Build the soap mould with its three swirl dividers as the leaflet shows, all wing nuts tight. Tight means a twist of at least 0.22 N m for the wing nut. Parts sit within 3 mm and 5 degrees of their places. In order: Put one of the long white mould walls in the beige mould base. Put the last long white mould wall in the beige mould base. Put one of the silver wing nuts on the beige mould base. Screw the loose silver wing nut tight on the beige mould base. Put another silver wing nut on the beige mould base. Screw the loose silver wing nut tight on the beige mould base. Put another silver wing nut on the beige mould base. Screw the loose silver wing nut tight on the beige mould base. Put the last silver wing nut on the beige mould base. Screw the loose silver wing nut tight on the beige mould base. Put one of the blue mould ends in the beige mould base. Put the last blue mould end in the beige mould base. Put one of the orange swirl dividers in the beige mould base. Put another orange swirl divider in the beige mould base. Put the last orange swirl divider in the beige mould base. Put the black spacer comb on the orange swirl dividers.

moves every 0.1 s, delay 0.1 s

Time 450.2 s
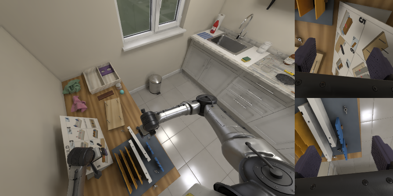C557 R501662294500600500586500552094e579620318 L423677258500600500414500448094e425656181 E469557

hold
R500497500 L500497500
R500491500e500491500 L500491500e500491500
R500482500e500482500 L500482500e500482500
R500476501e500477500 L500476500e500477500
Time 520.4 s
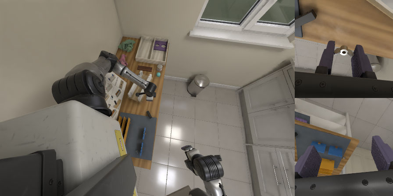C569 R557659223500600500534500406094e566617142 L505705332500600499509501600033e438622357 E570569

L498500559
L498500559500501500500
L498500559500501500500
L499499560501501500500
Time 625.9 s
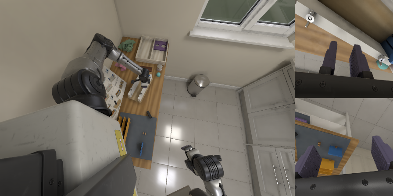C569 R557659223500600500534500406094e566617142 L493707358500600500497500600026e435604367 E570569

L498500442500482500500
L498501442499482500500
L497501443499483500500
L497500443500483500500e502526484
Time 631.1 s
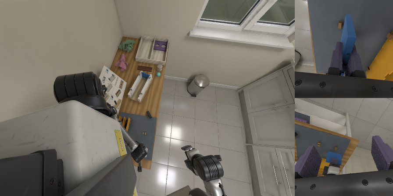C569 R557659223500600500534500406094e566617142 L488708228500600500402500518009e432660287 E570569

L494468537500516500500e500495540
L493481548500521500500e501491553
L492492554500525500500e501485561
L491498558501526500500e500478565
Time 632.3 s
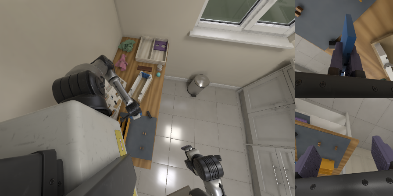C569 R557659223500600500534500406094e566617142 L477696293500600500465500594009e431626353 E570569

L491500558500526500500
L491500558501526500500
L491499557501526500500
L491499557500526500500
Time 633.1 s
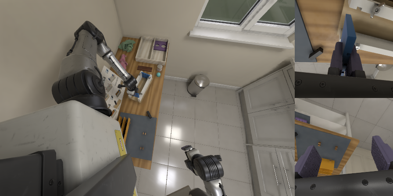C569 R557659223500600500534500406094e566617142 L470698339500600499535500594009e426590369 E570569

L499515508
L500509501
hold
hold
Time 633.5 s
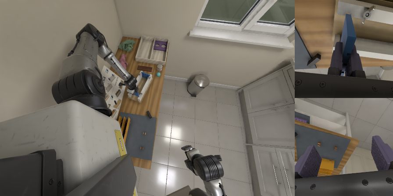C569 R557659223500600500534500406094e566617142 L470703343500600500541500591009e427593369 E570569

hold
L500501500
L500503501
L501505501
L501505500
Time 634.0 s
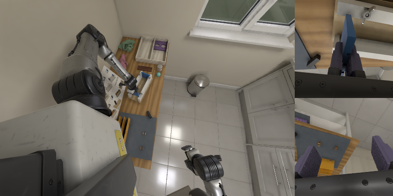C569 R557659223500600500534500406094e566617142 L470704343500600500541500591009e427593369 E570569

L500505500
L500505500
hold
L500501500
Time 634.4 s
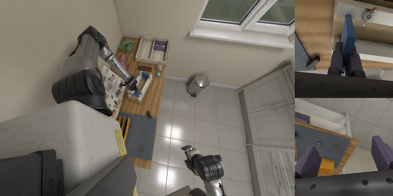C569 R557659223500600500534500406094e566617142 L470707343500600500541500591009e427595368 E570569

hold
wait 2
L500505500
L500512500
L501520500
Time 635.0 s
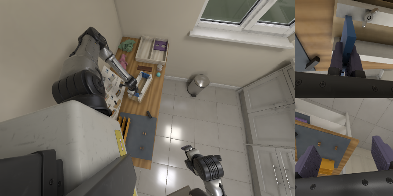C569 R557659223500600500534500406094e566617142 L470708343500600500541500591009e428596368 E570569

L500525500
L500527500
L500525500
L500518500
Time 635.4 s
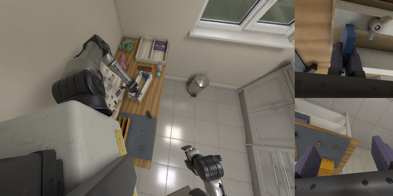C569 R557659223500600500534500406094e566617142 L470717343500600500541500591009e429604366 E570569

L500510500
hold
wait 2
L500500500
hold
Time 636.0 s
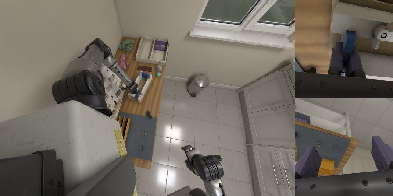C569 R557659223500600500534500406094e566617142 L470722343500600500541500591009e430608364 E570569

hold
hold
L500500500500500500515
L500500500500500500511
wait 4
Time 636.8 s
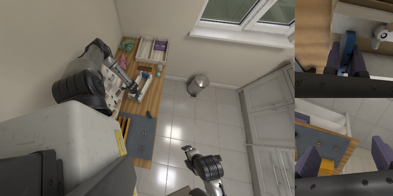C569 R557659223500600500534500406094e566617142 L470722343500600500541500591020e430608364 E570569

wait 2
L500494500
L500487500
L500474500500501500500
L499465496500502500500
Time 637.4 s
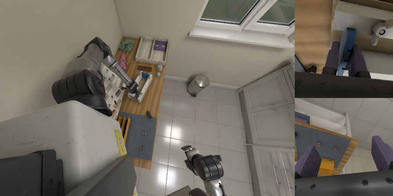C569 R557659223500600500534500406094e566617142 L470721343500600500541500591020e430606365 E570569

L497464485500507500500
L495470472499513500500
L493483457499518500500
L490493448500522500500
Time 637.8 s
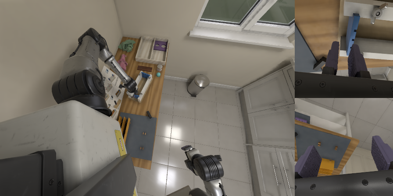C569 R557659223500600500534500406094e566617142 L469706337500600500550500587020e427596368 E570569

L489499443500525500500
L490500443500525500500
L490501444500525500500
L490501443500525500500
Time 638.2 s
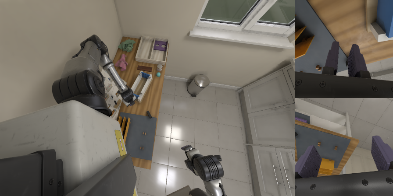C569 R557659223500600500534500406094e566617142 L464704314500600500576500565020e427605364 E570569

L489500443500524500500
L490500443500524500500e509538478
L490500444500525500500
L490500445500525500500
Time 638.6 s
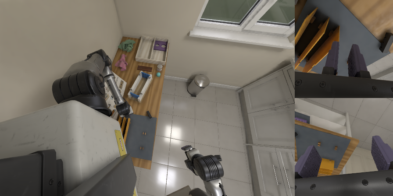C569 R557659223500600500534500406094e566617142 L460704293500600500593500538020e429621356 E570569

L488500444500524501500
L490502446500523501500
L493508455500519500500
L494515467500515500500
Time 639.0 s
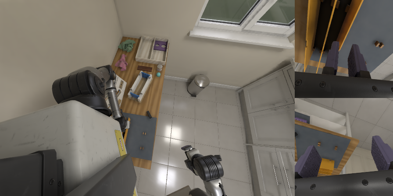C569 R557659223500600500534500406094e566617142 L456704267500600500600500498020e433637342 E570569

L496518482500508500500
L499515493500503500500
L499509499
hold
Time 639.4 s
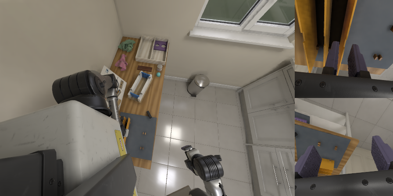C569 R557659223500600500534500406094e566617142 L454711257500600500599500484020e436644334 E570569

hold
hold
L501504500
L501509500
L501515500
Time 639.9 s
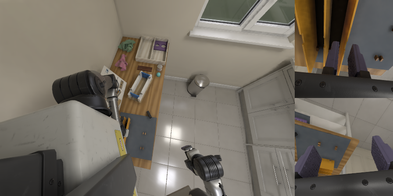C569 R557659223500600500534500406094e566617142 L454712257500600500599500484020e436644334 E570569

L500518500
L500517500
L500512500
L500506500
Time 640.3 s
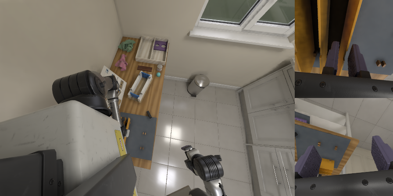C569 R557659223500600500534500406094e566617142 L454719257500600500599500484020e436646332 E570569

hold
hold
L500500500500500500480
hold
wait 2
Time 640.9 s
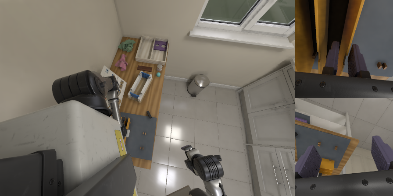C569 R557659223500600500534500406094e566617142 L454721257500600500599500484020e436646332 E570569

hold
hold
hold
hold
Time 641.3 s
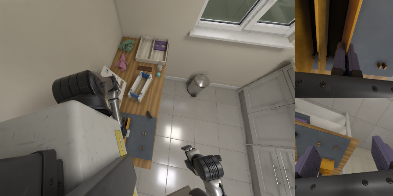C569 R557659223500600500534500406094e566617142 L454721257500600500599500484003e436646332 E570569

L500492500
L500484500e502497506
L500471500
L500461501
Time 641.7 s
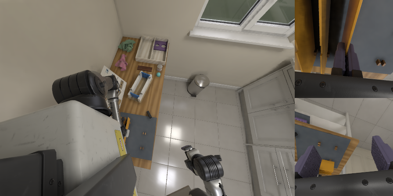C569 R557659223500600500534500406094e566617142 L454717257500600500599500484003e437645333 E570569

L501454503
L502453507500501500500
L505457518
L508463531500502500500
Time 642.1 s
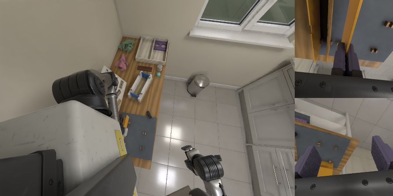C569 R557659223500600500534500406094e566617142 L455697259500600500599500483003e435642337 E570569

L511475545500503500500
L513488553500504500500
L514496558500504500500
L515499558500503500500
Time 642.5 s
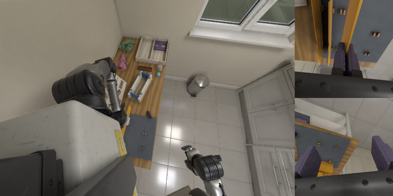C569 R557659223500600500534500406094e566617142 L459688278500600500598500478003e435627352 E570569

L515500558501503500500
L515500558501504500500
L514500559500504500500
L514499559500504499500
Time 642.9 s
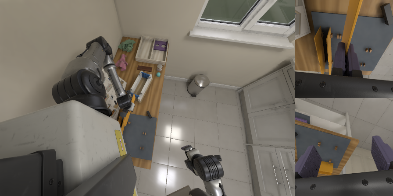C569 R557659223500600500534500406094e566617142 L466688303499600500596501473003e433606366 E570569

L514499558500504499500
L515500558500503500500
L515500558501503500500
L515499558501504500500
